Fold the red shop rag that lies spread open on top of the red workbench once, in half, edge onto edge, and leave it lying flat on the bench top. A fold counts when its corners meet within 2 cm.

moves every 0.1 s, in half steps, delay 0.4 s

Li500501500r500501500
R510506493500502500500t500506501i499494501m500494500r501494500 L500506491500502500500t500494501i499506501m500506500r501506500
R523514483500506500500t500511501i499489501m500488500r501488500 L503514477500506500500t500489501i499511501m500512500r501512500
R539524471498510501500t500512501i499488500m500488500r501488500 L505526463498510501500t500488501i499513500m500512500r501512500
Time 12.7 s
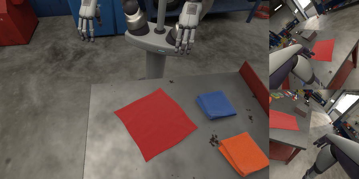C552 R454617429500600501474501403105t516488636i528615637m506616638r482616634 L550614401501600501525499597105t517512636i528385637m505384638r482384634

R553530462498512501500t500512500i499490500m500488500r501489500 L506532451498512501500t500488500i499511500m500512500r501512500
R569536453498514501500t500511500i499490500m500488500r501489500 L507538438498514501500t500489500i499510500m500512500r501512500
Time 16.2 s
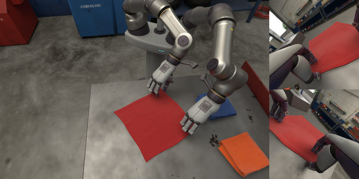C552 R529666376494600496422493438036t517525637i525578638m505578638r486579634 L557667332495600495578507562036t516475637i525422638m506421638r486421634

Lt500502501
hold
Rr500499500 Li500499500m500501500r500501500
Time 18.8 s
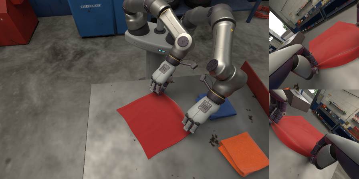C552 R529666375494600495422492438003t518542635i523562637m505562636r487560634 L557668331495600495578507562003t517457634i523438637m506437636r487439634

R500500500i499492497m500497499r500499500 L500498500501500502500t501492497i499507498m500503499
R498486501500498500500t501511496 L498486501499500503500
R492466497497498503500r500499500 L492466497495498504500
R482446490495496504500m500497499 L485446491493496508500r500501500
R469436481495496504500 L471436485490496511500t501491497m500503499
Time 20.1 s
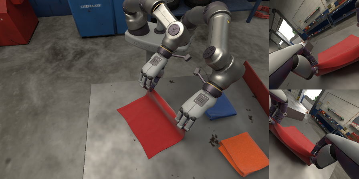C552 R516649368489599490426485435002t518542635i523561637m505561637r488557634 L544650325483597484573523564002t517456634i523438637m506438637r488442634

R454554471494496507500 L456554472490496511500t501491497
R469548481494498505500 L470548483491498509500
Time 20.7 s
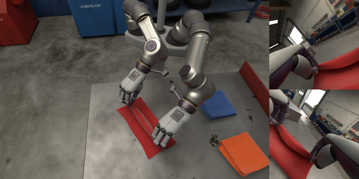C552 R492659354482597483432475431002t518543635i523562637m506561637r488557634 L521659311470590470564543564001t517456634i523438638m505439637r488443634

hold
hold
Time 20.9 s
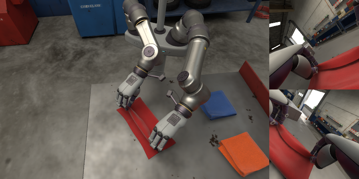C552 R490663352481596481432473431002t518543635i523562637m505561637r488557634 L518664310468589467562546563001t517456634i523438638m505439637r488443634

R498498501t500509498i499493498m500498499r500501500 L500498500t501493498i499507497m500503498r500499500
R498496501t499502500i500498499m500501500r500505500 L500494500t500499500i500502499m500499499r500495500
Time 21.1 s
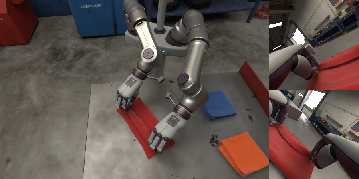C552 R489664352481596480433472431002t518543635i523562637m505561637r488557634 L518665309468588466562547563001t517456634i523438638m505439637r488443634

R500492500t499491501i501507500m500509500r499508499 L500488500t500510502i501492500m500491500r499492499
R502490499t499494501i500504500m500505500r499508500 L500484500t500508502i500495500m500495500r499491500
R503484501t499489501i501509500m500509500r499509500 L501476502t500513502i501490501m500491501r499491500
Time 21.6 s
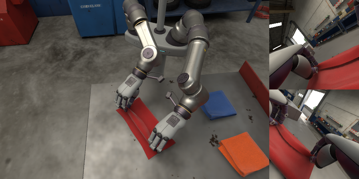C552 R489664352481596480433472431003t518542636i523563638m505562637r487560634 L518664309467588466562547563003t517457635i523438637m506437637r487440634

R511452510t500498500i500502500m500502500r500503500 L515462504t500501500i500499500m500499500r500497500
R519440522t500493500i501506500m500507500r499507500 L528450507t500506500i501494500m500494500r499493500
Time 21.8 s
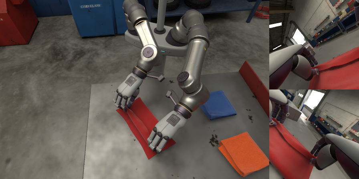C552 R489662352481596480433473431014t517537636i524567638m506567637r487566634 L518662309468588466562547563015t517464636i524433637m506432637r487434634

R528434533t500489500i501510500m500510500r499510500 L543438511t500510500i501490500m500490500r499490500
R541434547t500485500i501515500m500515500r499515500 L561434514t500515500i501485500m500485500r499487500
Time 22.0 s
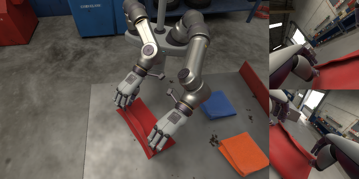C552 R490659352481596480433472432022t516532637i524571638m506571638r486571634 L519659309467588466562547563023t517468637i524429638m506429638r486429634

R549440559t500483500i502517500m500517500r498517500 L577440515t500517500i502484500m500483500r499485500
R556446569t500482500i502517500m500517500r498517500 L589448516t500518500i502483500m500483500r498483500
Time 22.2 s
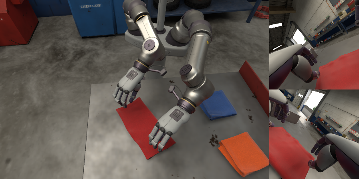C552 R491654354481596480433472432027t516530637i524573638m505573637r486574634 L520654310467588466562547563028t517471637i524427638m506426638r486426634

R556456573t500482500i502517500m500517500r498517500 L591456516t500518500i502483500m500483500r498482500
R552468571t500482500i502517500m500517500r498517500 L585468514t500518500i502483500m500483500r498482500
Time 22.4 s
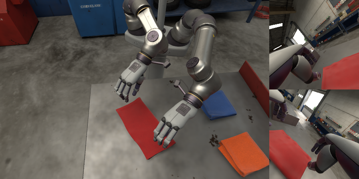C552 R495646358481596480433472432041t516523637i525580638m506581638r486581634 L526647311467588466562547563041t517477637i525419638m505419638r485418634

R547476564t500485499i501515499m500516500r499511500 L578474512t500516499i501486499m500484500
R539484550t500491498r499509500 L561482509r499491500
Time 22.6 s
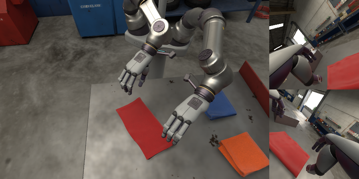C552 R500640365481596479433472432063t516512637i526592638m505592638r485592634 L535641313467588466562547563063t516488637i526409638m506408638r485409634

R526490537r499506500 L545490506i500496499r499494500
R514496520 L523496503
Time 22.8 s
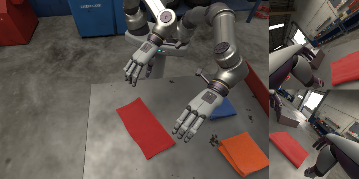C552 R506635372481596479433472432086t516500637i527603638m505603638r484603634 L544637315467588466562547563086t516500637i527397638m505397638r484397634

hold
hold
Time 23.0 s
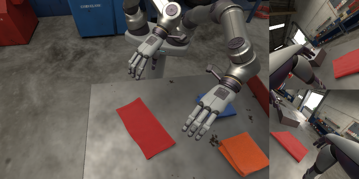C552 R510633378481596479433472432103t516491637i528611638m506611638r483610634 L551634316467588466562547563103t516509637i528389638m505389638r483390634

hold
hold
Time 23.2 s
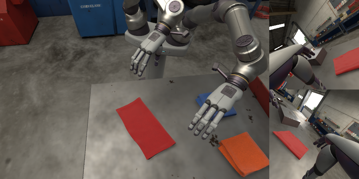C552 R514632383481596479433472432105t516488635i528615637m506616638r482616634 L557633316467588466562547563105t516512636i528386637m506384638r482385634

hold
hold
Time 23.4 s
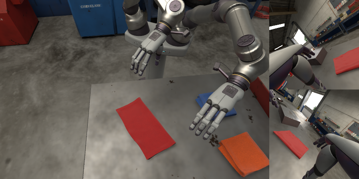C552 R514632383481596480433472432105t516488635i528615637m505616638r482616634 L557633316467588466562547563105t516512636i528386637m505384638r482384634

hold
hold
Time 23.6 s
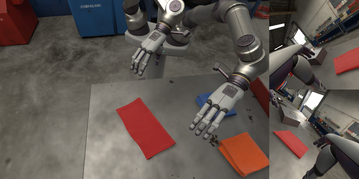C552 R514632383481596480433472432105t516488635i528615637m505616638r482616634 L557633316467588466562547563105t516512636i528386637m505384638r482384634

hold
hold
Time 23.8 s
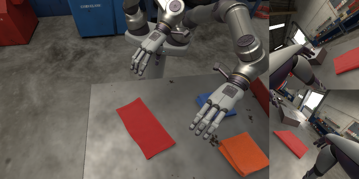C552 R514632383481596480433472432105t516488635i528615637m505616638r482616634 L557633316467588466562547563105t516512636i528386637m505384638r482384634

hold
hold
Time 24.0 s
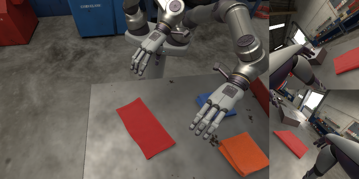C552 R514632383481596480433472432105t516488635i528615637m505616638r482616634 L557633316467588466562547563105t516512636i528386637m506384638r482384634

done
